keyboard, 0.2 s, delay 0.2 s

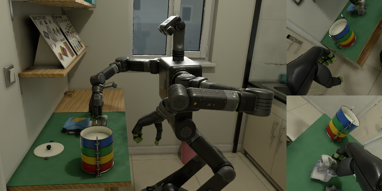R -238 570 1321, 0 100 1, 8 1 -100, 0, tips 16 45 122, 21 57 125, 4 53 124, -12 50 121, -28 52 109. L 34 455 850, -1 100 0, 92 1 -38, 50, tips 15 -15 125, 21 -79 126, 4 -80 125, -13 -79 122, -27 -82 109. Base. Camera 700, 1 31 95, 100 -3 0

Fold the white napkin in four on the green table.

R> d2 f2 s9
